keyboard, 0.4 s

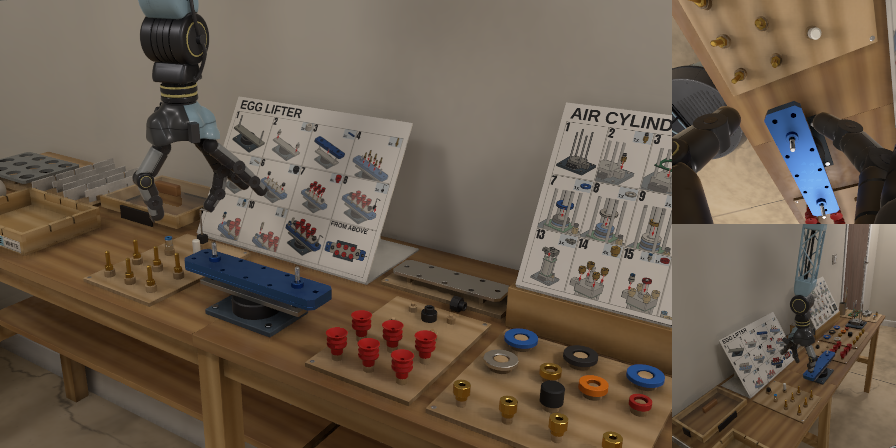R -257 443 1238, -1 100 0, 86 1 51, 70, tips 0 -55 176, 30 119 162, 0 39 178, -30 125 157. Base. Camera 1381, 0 36 93, 100 1 0

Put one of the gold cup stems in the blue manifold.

> a24 f36 w19 e2 x31 thumb 0 13 0 middle 0 -9 0
